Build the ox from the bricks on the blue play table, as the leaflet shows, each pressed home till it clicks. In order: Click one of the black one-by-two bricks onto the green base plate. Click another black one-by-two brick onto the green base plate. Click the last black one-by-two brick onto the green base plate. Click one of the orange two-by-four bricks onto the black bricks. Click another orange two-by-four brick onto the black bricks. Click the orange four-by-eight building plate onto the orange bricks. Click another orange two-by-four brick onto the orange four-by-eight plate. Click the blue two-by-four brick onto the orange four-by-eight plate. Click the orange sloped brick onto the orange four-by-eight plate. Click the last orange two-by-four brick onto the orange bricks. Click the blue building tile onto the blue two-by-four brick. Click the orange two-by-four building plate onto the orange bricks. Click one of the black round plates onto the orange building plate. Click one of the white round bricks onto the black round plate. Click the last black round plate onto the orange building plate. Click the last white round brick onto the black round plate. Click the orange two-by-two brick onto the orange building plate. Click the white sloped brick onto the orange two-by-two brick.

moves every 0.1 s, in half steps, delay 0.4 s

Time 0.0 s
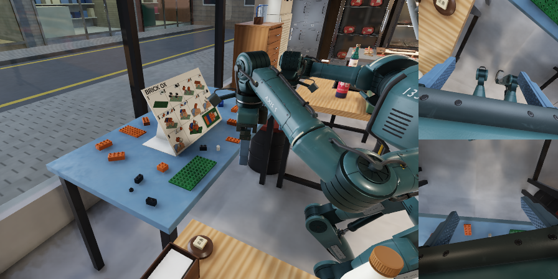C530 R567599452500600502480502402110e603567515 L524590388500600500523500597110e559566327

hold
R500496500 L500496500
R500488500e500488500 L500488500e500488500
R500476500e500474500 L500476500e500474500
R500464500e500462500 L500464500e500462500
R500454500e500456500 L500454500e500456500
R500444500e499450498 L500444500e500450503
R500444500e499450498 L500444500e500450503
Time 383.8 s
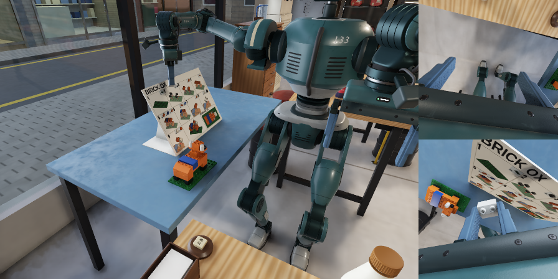C530 R466573483501600499472502596030e494526552 L570567347500600500416500554110e638544360

R524510459500462500500
R526516459500464500500
R538532458499466498500
R550550456499470498500
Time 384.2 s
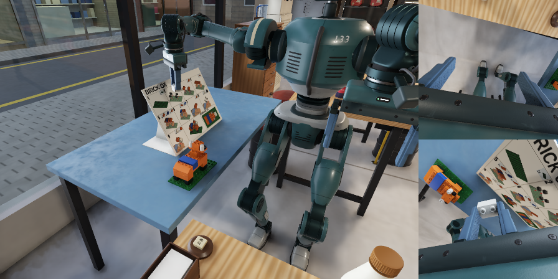C530 R471575474501600499447502585030e488530547 L570567347500600500416500554110e638544360

R554562458500474500500
R553568461500480500500
R551574465500482500500
R551576468498484501500
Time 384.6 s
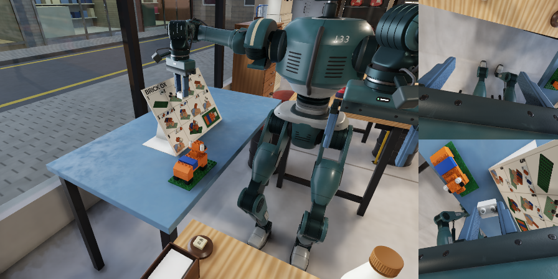C530 R479581466502600499428502569030e482535540 L570567347500600500416500554110e638544360

R548576470497486500500
R542576472499488498500
R528572478500490500500
R516562482
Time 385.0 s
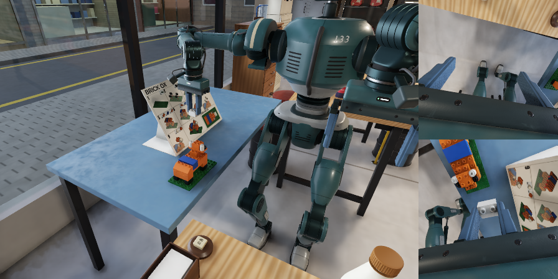C530 R490596458502600500419502559030e477543532 L570567347500600500416500554110e638544360

R507546489498498501500
R503530495
R502516499
hold
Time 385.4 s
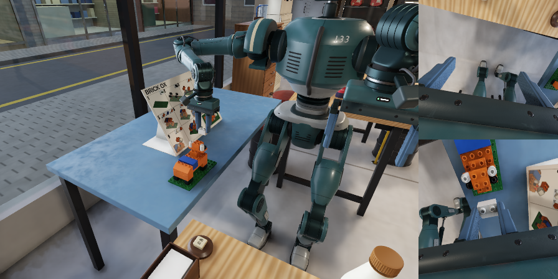C530 R497611453502600500415502553030e475551524 L570567347500600500416500554110e638544360

hold
hold
hold
hold
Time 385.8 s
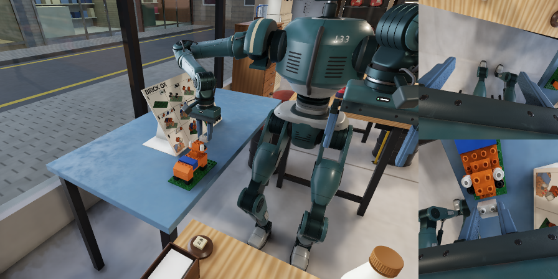C530 R497616452502600499415502552030e475553523 L570567347500600500416500554110e638544360

R499498498
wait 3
R495500494
R489502489
R487502487
R490504490
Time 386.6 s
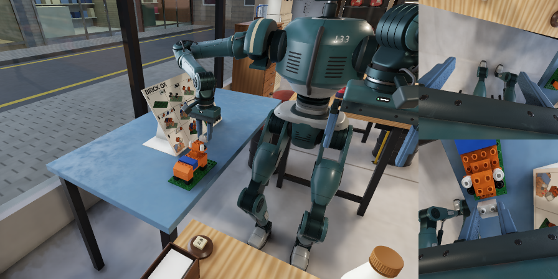C530 R497615452502600499415502553030e475553523 L570567347500600500416500554110e638544360

R495504497
R497506500
R500508500
R502508499
